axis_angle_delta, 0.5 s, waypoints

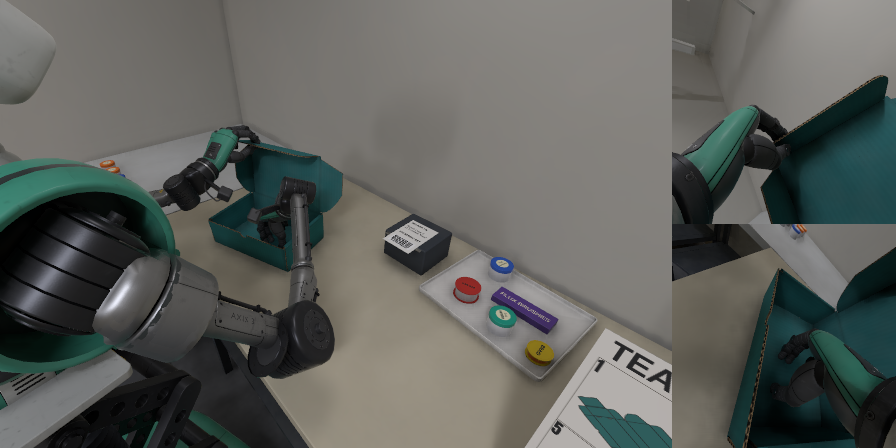R 497 -44 17, 1 0 -100, 27 96 0, 40, tips 15 20 124, 23 74 125, 6 75 125, -10 41 64, -21 39 58. L 578 56 239, 94 -1 -33, -33 0 -94, 0, tips 14 -45 122, 20 -57 124, 6 -57 125, -10 -40 59, -21 -40 54. Base. Camera -36 -558 576, 70 43 -57, 51 -86 -2

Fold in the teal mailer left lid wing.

right position: -0.1 -0.2 -1.7; rotation: 0.00 0.97 0.25 0.7; gripper: 4.1; thumb: 0.0 0.0 0.0; index: 0.0 0.1 0.1; middle: 0.0 0.1 0.1; ring: 0.0 0.0 -0.1; little: 0.0 0.0 0.0
left position: 0.1 0.1 -0.6; rotation: 0.25 -0.95 0.17 1.6; thumb: 0.1 -0.4 -0.2; index: 0.1 0.2 -0.1; middle: 0.0 0.3 -0.1; ring: 0.0 0.0 -0.1; little: 0.0 0.0 -0.1
